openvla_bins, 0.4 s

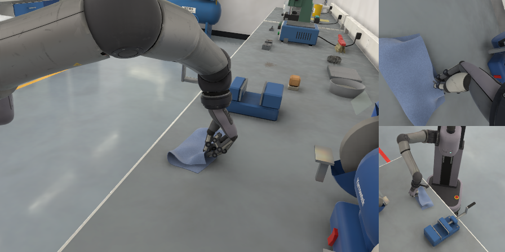R 46 54 723, -50 76 41, 85 52 7, 0, tips 12 35 105, 21 42 105, 5 44 108, -8 36 47. Camera 1197, 8 -89 -45

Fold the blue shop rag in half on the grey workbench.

121 121 130 120 109 95 0 128 128 128 128 128 128 128 128 128 128 128 128
